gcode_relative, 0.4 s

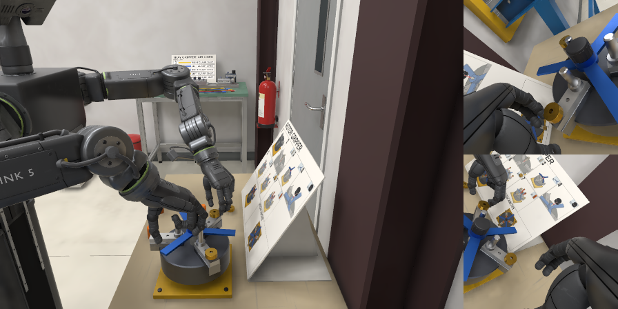R 445 -298 210, 0 -1 -100, 91 42 0, 51, tips 13 7 104, 20 71 105, 5 71 105, -8 34 55, -18 33 50. L 506 -59 118, 0 -1 -100, -63 78 -1, 32, tips 14 -18 105, 19 -65 106, 5 -60 105, -8 -34 55, -18 -33 50. Base. Camera 535 -759 542, 1 93 -38, 100 -2 -1

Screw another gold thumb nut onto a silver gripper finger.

T1 G91 G1 X-2.4 Y-2.8 Z0.2 A0.1 B-0.1 C0.0 S51.1
T2 G91 G1 X10.5 Y-25.7 Z0.3 A0.0 B0.0 C0.0 S27.6
T2 M100 (thumb) 0.2 1.3 0.0
T2 M100 (index) -0.1 4.3 -1.6
M100 (base) 0.3 -0.1 0.0
